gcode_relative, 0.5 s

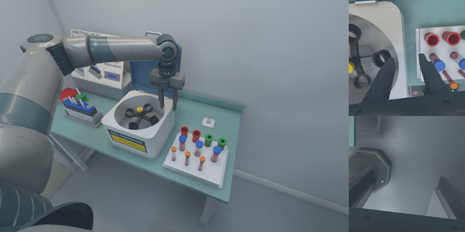R 417 -436 480, 0 0 -100, 0 -100 0, 128. L 603 236 232, 0 0 -100, 6 -100 0, 47. Base. Head 21 45. Camera 131 28 691, 66 25 -71, 35 -94 0

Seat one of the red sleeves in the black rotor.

T1 G91 G1 X0.0 Y-0.4 Z-0.1
T2 G91 G1 X7.0 Y-49.8 Z-18.9 A0.0 B-0.2 C51.7 S54.4
